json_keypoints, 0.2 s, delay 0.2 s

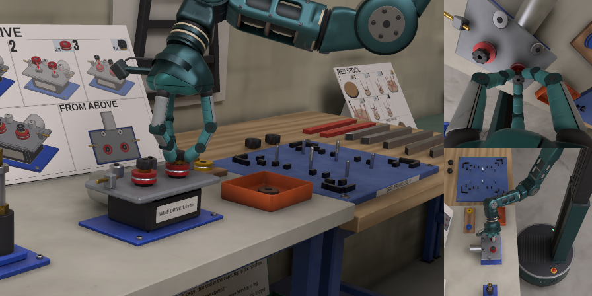R 396 316 108, 0 -1 -100, 18 -98 1, 16, tips 0 -16 151, 14 8 152, -15 9 152. Camera -407 1066 356, 67 -71 -21, -72 -70 6
{"arm": {"points": [396.1, 316.8, 227.9, 392.5, 334.0, 107.9, 399.1, 298.2, 108.0], "thumb": [0.0, -15.6, 151.1], "index": [14.4, 8.3, 151.8], "middle": [-15.0, 8.7, 151.8]}}

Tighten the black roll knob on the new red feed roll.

{"arm": {"points": [394.8, 314.5, 228.8, 400.9, 323.8, 108.9, 389.0, 305.6, 108.8], "thumb": [0.0, -10.6, 149.1], "index": [7.2, 4.2, 148.8], "middle": [-8.1, 4.7, 148.8]}}
